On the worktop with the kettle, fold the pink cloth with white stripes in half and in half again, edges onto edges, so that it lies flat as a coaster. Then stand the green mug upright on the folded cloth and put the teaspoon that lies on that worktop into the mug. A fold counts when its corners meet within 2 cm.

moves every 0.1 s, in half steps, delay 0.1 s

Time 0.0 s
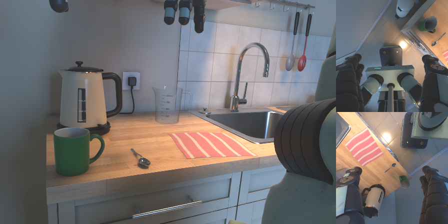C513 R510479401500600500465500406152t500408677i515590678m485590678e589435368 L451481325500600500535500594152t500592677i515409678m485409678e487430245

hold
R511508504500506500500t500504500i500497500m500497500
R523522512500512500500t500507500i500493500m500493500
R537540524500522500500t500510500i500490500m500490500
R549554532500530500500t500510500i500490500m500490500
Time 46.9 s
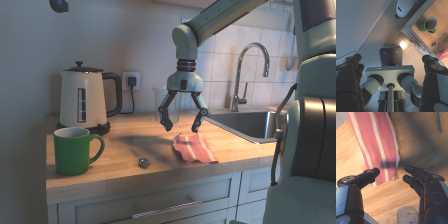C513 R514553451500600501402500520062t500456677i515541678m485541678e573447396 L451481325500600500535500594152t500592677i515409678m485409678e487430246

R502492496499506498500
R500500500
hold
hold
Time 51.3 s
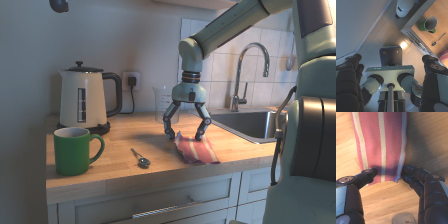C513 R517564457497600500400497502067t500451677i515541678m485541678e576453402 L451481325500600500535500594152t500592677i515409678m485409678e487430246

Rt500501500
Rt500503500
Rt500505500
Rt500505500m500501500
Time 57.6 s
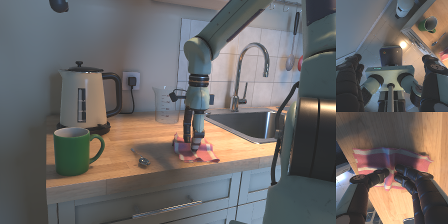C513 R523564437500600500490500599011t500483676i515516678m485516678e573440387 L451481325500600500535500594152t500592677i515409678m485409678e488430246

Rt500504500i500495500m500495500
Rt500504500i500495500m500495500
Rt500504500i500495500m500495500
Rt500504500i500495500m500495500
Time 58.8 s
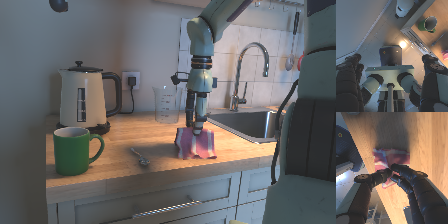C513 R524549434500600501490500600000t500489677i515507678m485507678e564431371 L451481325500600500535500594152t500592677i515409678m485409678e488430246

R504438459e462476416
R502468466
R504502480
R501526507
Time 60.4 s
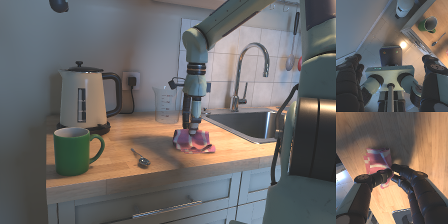C513 R522557451500600499490501600000t500490677i515507678m485507678e576446395 L451481325500600500535500594152t500592677i515409678m485409678e487430245

R496514541
R498506525
R499502508
hold
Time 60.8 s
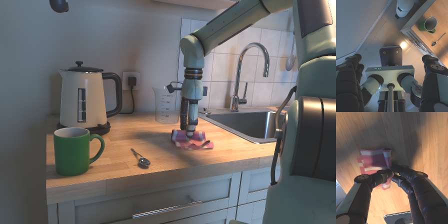C513 R521561460500600500490501599000t500490677i515507678m485507678e576453402 L451481325500600500535500594152t500592677i515409678m485409678e487430245

hold
hold
hold
R500500503
R499498508t500511495i500493496m500493496
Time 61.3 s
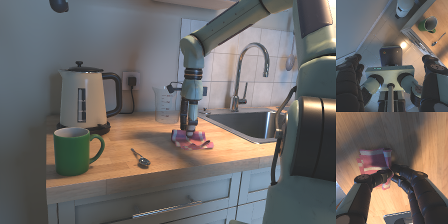C513 R521561460500600500490500599000t500490677i515507678m485507678e576453402 L451481325500600500535500594152t500592677i515409678m485409678e487430246

R499498511t500496498i500507499m500507499
R498500510t500482500i500520500m500520500
R498500507t500478500i500523500m500523500
R499496508t500481501m500519501
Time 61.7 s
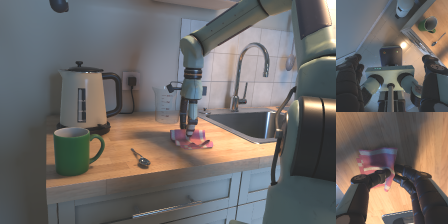C513 R521561462500600500490500599014t500481676i515517678m485517678e576454403 L451481325500600500535500594152t500592677i515409678m485409678e487430246

R499478508t500492500i500509500m500509500
R500460503
R500450487
R503450473
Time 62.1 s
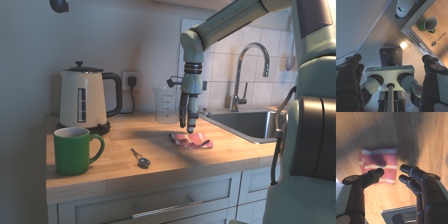C513 R521555463500600500490500600040t500468676i515531678m485530678e576453402 L451481325500600500535500594152t500592677i515409678m485409678e487430246

R504458468
R504470468
R500484479
R501494492
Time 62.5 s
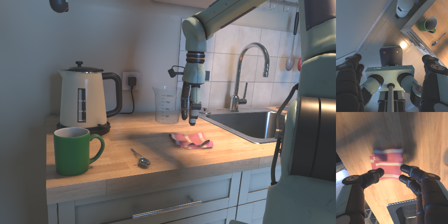C513 R521548457500600501490499599040t500468676i515531678m485530678e575446394 L451481325500600500535500594152t500592677i515409678m485409678e487430246

hold
hold
hold
R504506489504516505500t500503500i500497500m500497500
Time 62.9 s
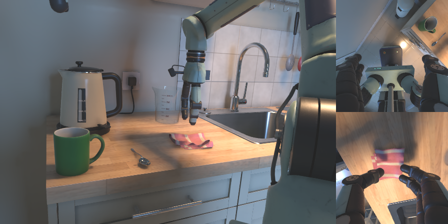C513 R521547456500600500490500599040t500468676i515531678m485530678e575445393 L451481325500600500535500594152t500592677i515409678m485409678e487430246

R504512478508530506500i500498500m500498500
R506514471509536508500t500509497i500493498m500493498
R505514472509536508500t500501500i500499500m500499500
R506516474511536509500t500504499i500497499m500496499
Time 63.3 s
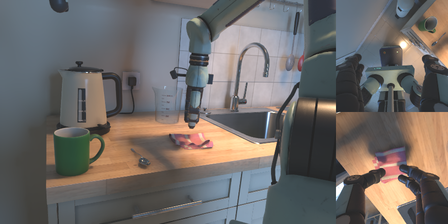C513 R522550452497600506511495599030t500474675i515527677m485526677e574440387 L451481324500600500535500594152t500592677i515409678m485409678e487430246

R506516474511534509500t500497502i500501501m500502501
R506514474509534508500i500501501m500501501
R505514475509534508500
R503520476509532508500
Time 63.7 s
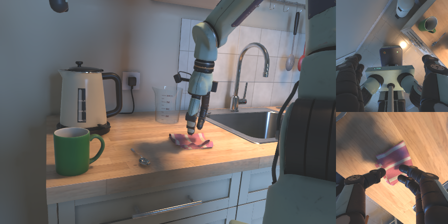C513 R523553447493599514536489593033t500472677i515527678m485527678e569434377 L451481325500600500535500594152t500592677i515409678m485409678e487430246

R504524480508526506500
R502530487504514505500
R502536496
R500536500500502500500
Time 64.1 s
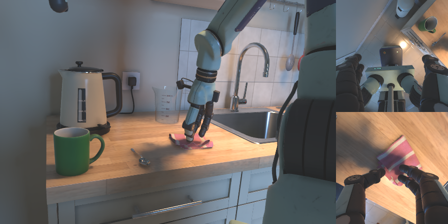C513 R524558443492598520550486586034t500471677i515528678m485527678e566432373 L451481324500600500535500594152t500592677i515409678m485409678e487430246

R500528500e518516527
R499514498
hold
R501506502
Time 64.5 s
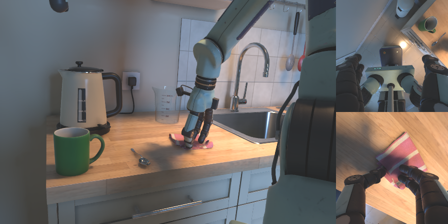C513 R524563443492598520551487585032t500473676i515528678m485527678e570435378 L451481324500600500535500594152t500592677i515409678m485409678e488430246

Rt500497501
hold
R503504500502506499500t500493501i500503500m500503500
R506504500502516499500t500489501i500506500m500506500
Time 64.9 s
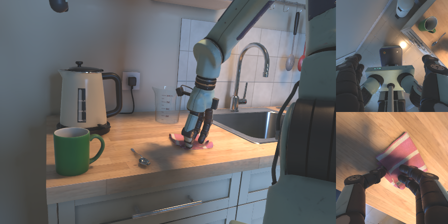C513 R524563443492598520551487585032t500473676i515528678m485527678e570435379 L451481324500600500535500594152t500592677i515409678m485409678e487430246

R508502501500524500500t500488501
R510502499500526500500t500488502
R507502499500522500500t500489502i500501500
R506504498500516500500
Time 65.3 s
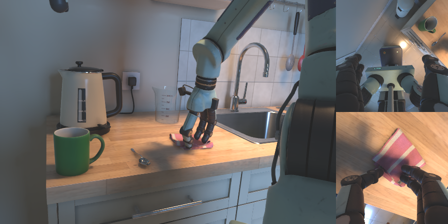C513 R525563443495598520564487576044t500466676i515533678m485533678e569435378 L451481325500600500535500594152t500592677i515409678m485409678e488430246

R504504499500510500500
hold
hold
hold
R500506497498500507500
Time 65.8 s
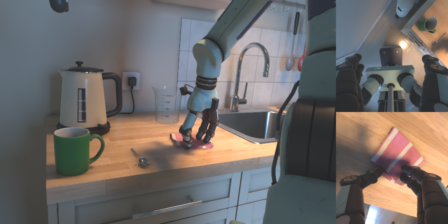C513 R526563443496598520569488572046t500465676i515533678m485533678e569435378 L451481324500600500535500594152t500592677i515409678m485409678e488430246

R502506499496500511500
R503506500499500508500t500494502
R503504500
Rt500500501i500498500m500498500
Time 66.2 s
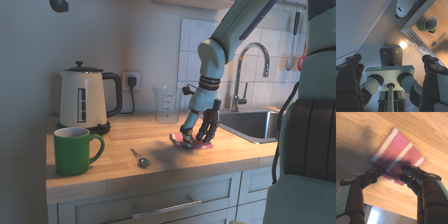C513 R526563443491598519569493572047t500463676i515533678m485533678e570434377 L451481324500600500535500594152t500592677i515409678m485409678e487430246

Rt500505499i500496499m500496499
Rt500507498i500494499m500494499
Ri500496499m500496499
R503502500500504500500t500503500i500499500m500498500
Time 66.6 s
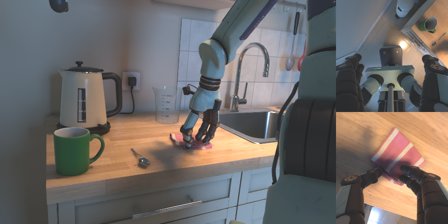C513 R526563443490598519569493572041t500466676i515530677m485530677e569434377 L451481324500600500535500594152t500592677i515409678m485409678e488430246

R504502499500510500500t500497501i500504501m500503501
R506502498498514501500t500492501i500509501m500508501
R507502499498516501500t500491501i500510501m500510501
R507502499498514501500t500491501i500507500m500510501 L500500500
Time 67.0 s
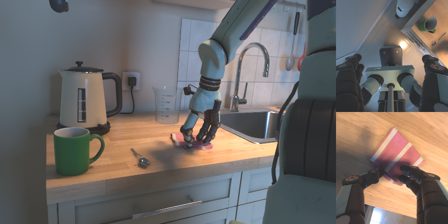C513 R527563443491598519573493568041t500467676i515532678m485530677e569434377 L451481325500600500535500594152t500592677i515409678m485409678e488430246

R506502500500510500500t500493501m500508501
Rt500494501m500507501
R503504500500502500500
Rt500495501
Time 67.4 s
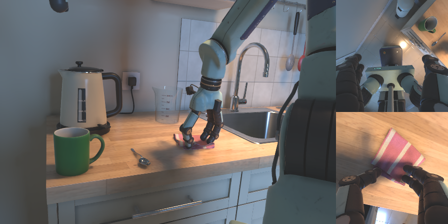C513 R528563443492598520578493562055t500461676i515538678m485539678e569434377 L451481324500600500535500594152t500592677i515409678m485409678e488430246

hold
Rm500502501
R502502499t500493501i500502500m500503501
R502486499t500489501i500505500m500507501
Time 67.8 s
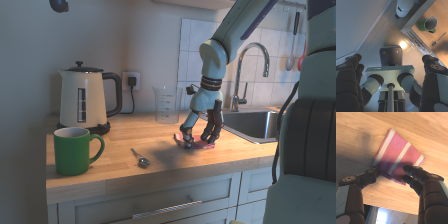C513 R528563443492598519578494562057t500460676i515539678m485541678e569434377 L451481324500600500535500594152t500592677i515409678m485409678e487430246

R499470498t500487500i500507500m500510500
R495464497496490498500t500494500m500506500
R489470496492480494500t500501499m500500499
R487482498488472492500t500504500
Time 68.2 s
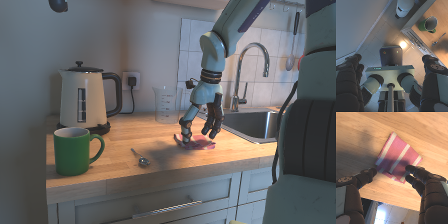C513 R527558443492598517575494566076t500449677i515545678m485549679e565431372 L451481324500600500535500594152t500592677i515409678m485409678e488430246

R485488497487468491500
R482488494487466491500
R481490493487466491500m500499500
R481492493488466492500e517522538
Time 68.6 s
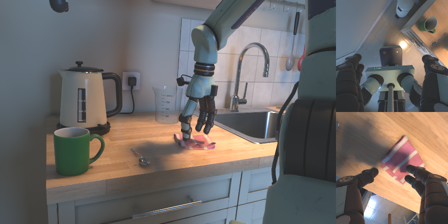C513 R524555441496600507557496582071t500453677i515545678m485547678e569434377 L451481325500600500535500594152t500592677i515409678m485409678e487430246

R481494493488466492500e510520536
R479494491492464494500
R479496491497462497500
R480498489500462500500
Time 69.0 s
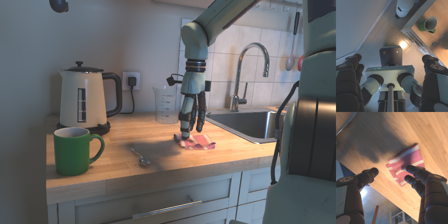C513 R520554440500600500534500594071t500453677i515545678m485546678e571438384 L451481325500600500535500594152t500592677i515409678m485409678e488430245

R478500490500462500500
R478500490500462500500
R478500490500462500500
R477500488498462501500
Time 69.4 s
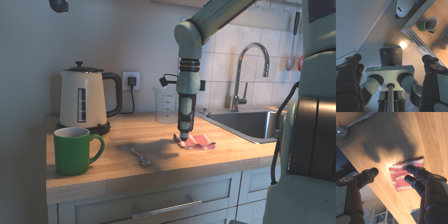C513 R515554438500600500507500600071t500453677i515545678m485546678e572439386 L451481325500600500535500594152t500592677i515409678m485409678e487430245

R477500488498462501500
R477500491500462500500
R478500490500462500500
R477500488500462500500e497506508
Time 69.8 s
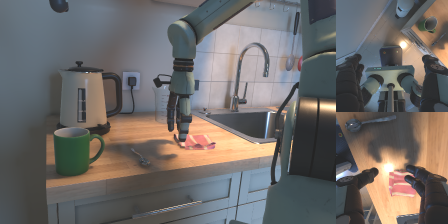C513 R510554436500600500478500598071t500453677i515545678m485546678e573441389 L451481325500600500535500594152t500592677i515409678m485409678e487430245

R480500489500466500500
R486500493500478500500
hold
R498500501500498500500
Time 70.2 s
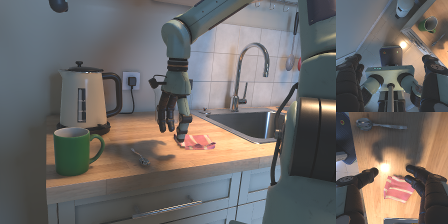C513 R507554434500600500459500591071t500453677i515545678m485546678e572442391 L451481325500600500535500594152t500592677i515409678m485409678e488430245

hold
R500498500
hold
R508500506500504500500t500503500i500497500m500497500
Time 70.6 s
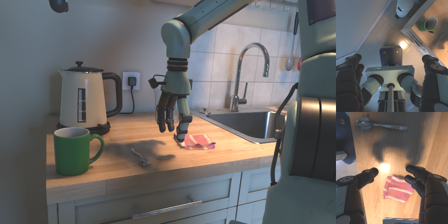C513 R507553434500600500459500591071t500453677i515545678m485546678e572443391 L451481325500600500535500594152t500592677i515409678m485409678e488430246

R520502520500512500500t500507500i500493500m500493500
R536504535500522500500t500510500i500490500m500490500
R550506549500528500500t500511500i500489500m500489500
R557508554500532500500t500511500i500488500m500489500
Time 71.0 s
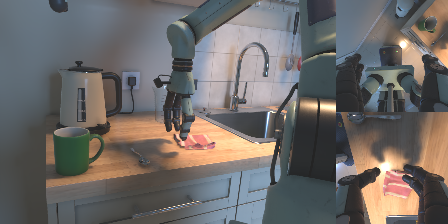C513 R512554439500600500469500595056t500460677i515538678m485539678e574443391 L451481325500600500535500594152t500592677i515409678m485409678e487430246

R560508557500534500500t500503500i500498500m500498500
R557508554500534500500t500507498i500495499m500495499
R553510552500532500500t500502500i500499500m500499500e511510509
R542516540502524499500t500505500i500495500m500495500e508512512
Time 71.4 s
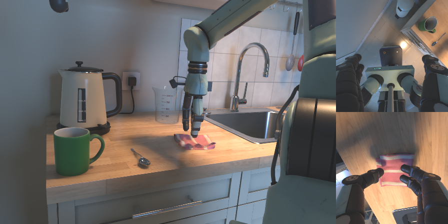C513 R524556451500600499493501600040t500469676i515531678m485532678e578445393 L451481325500600500535500594152t500592677i515409678m485409678e487430246

R522528523502512499500
R511534509t500501500i500499500m500499500
R501532502t500510497i500493498m500493498
R499522498t500501500i500499500m500499500
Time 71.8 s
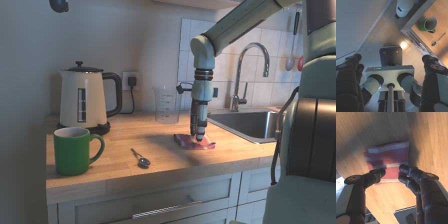C513 R529562455500600499501501600034t500472676i515528678m485529678e580449397 L451481325500600500535500594152t500592677i515409678m485409678e488430245

Rt500502500i500498500m500499500
Rt500495501i500502501m500501501
Rt500495501
Ri500502501
Rt500496501
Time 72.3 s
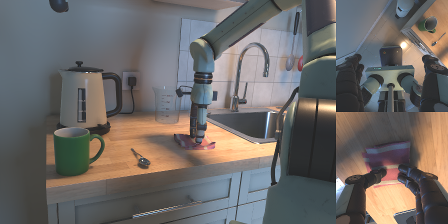C513 R529563455500600500501500600030t500473676i515525677m485526678e580450398 L451481325500600500535500594152t500592677i515409678m485409678e488430246

R502502496500496500500i500502501m500501501
R505502488500484500500i500502501
R507502478500470500500t500496502
R508502469500462500500i500502501
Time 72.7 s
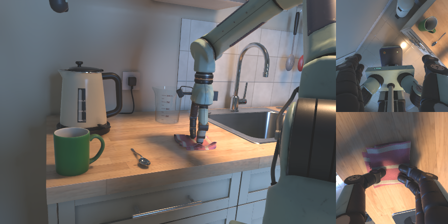C513 R529563454500600500493500600031t500473676i515526678m485526678e580449397 L451481325500600500535500594152t500592677i515409678m485409678e488430246

R509502468500460500500
R508502469500460500500
R508504469500460500500i500502500m500501500
R508504469498460501500e499484480
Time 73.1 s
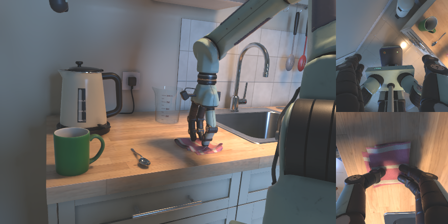C513 R531563448500600501466499594032t500472677i515527679m485526678e581446393 L451481325500600500535500594152t500592677i515409678m485409678e487430246

R511504470497462500500
R511504470499460498500i500501500
R509504468500460500500t500497500
R508502469500460500500
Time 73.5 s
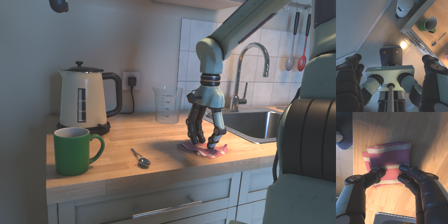C513 R533563442500600500440500580033t500472677i515528678m485527678e581443388 L451481325500600500535500594152t500592677i515409678m485409678e487430246

R509502468500462500500i500499500
R509504468500466500500
R508502467500472500500
R508502467498482501500e468474466
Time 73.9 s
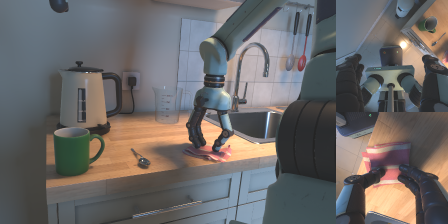C513 R534563435500600501422500562033t500472676i515527678m485527678e579439383 L451481325500600500535500594152t500592677i515409678m485409678e487430246

R508502467497490500500t500498501e439468457
R509502468e407466451
R508502472500496500500e400470452
R507502478e429482464
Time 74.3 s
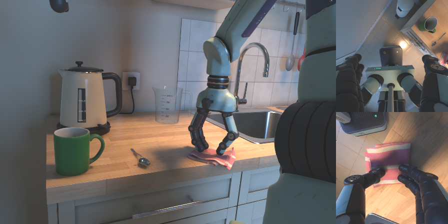C513 R536563429500600500418500557033t500471677i515527678m485526678e567432374 L451481324500600500535500594152t500592677i515409678m485409678e488430246

R505502485
R503502492t500499501
hold
R500502497500498500500
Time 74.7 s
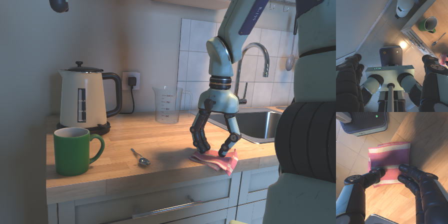C513 R537563427500600500417500556032t500472677i515527678m485527678e557430368 L451481325500600500535500594152t500592677i515409678m485409678e488430246

hold
hold
R502502490498510501500
R504502480498520501500
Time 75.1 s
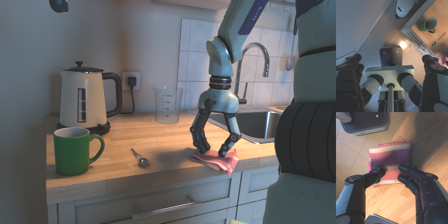C513 R537563427500600500417500556032t500472677i515527678m485527678e556430368 L451481325500600500535500594152t500592677i515409678m485409678e488430246

R503504476500524500500
R503504476500524500500t500499500m500499500
R505504475500524500500m500499500
R505504475500524500500m500499500
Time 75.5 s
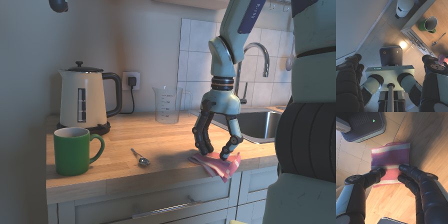C513 R538563422500600500428500569032t500472677i515527678m485526678e551428364 L451481324500600500535500594152t500592677i515409678m485409678e488430246

R503502476500524500500t500499500m500501500
R504502478500522500500t500500499
R503502485498516501500t500501500
Rt500501500
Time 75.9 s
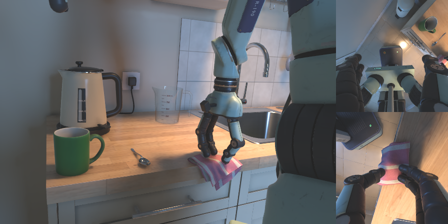C513 R538564418500600501440500580033t500471676i515527678m485527678e546428359 L451481325500600500535500594152t500592677i515409678m485409678e488430246

hold
hold
hold
R503502492
R507502483m500499501
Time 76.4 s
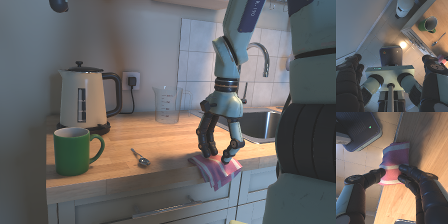C513 R538564417500600500441500581032t500472677i515527678m485527678e546427359 L451481325500600500535500594152t500592677i515409678m485409678e488430246

R510502478
R509502479
R505502488
R502504493
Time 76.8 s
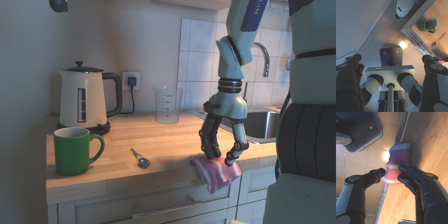C513 R540563414499600501441499581032t500472677i515527678m485526678e545427356 L451481324500600500535500594152t500592677i515409678m485409678e488430246

R502504496499500498500
Rm500500499
hold
hold
